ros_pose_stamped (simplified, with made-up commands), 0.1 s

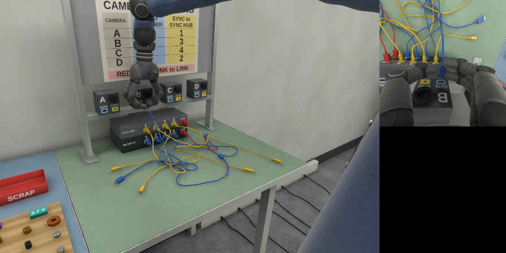R 931 -7 998, 2 5 -100, -5 100 5, 8, tips 0 -18 158, 15 9 160, -15 15 160. Base. Camera 63 336 1296, 78 -50 -38, -53 -85 2
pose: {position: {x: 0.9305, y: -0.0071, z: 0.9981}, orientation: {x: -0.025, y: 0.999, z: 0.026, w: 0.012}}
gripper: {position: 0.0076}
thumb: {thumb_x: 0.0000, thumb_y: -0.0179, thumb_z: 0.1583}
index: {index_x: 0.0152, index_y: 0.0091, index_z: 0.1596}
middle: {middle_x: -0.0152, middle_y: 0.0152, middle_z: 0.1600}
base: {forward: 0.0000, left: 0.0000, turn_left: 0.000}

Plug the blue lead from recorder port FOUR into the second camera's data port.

pose: {position: {x: 0.9369, y: -0.0077, z: 0.9977}, orientation: {x: -0.025, y: 0.999, z: 0.026, w: 0.014}}
gripper: {position: 0.0000}
thumb: {thumb_x: 0.0000, thumb_y: -0.0023, thumb_z: 0.1489}
index: {index_x: 0.0152, index_y: -0.0031, index_z: 0.1522}
middle: {middle_x: -0.0152, middle_y: 0.0019, middle_z: 0.1531}
